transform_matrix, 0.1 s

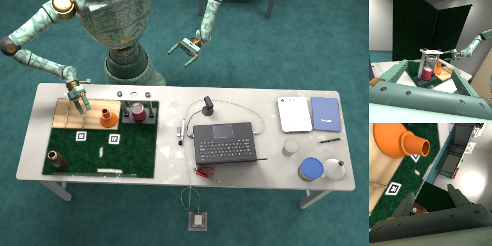R 433 -356 173, 90 3 -44, 37 50 78, 82. L 409 196 255, 37 -93 2, -93 -37 1, 110. Base. Camera 1413 -251 1801, -38 18 -91, 44 90 0
right matrix: -0.243 0.373 0.895 0.433 0.868 0.496 0.029 -0.356 -0.433 0.784 -0.445 0.173; gripper: 0.082
left matrix: -0.003 -0.928 0.372 0.409 0.022 -0.372 -0.928 0.196 1.000 0.005 0.022 0.255; gripper: 0.110
base: 0.000 0.000 0.000

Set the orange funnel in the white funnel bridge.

right matrix: -0.326 0.184 0.927 0.422 0.656 0.750 0.082 -0.344 -0.680 0.635 -0.366 0.147
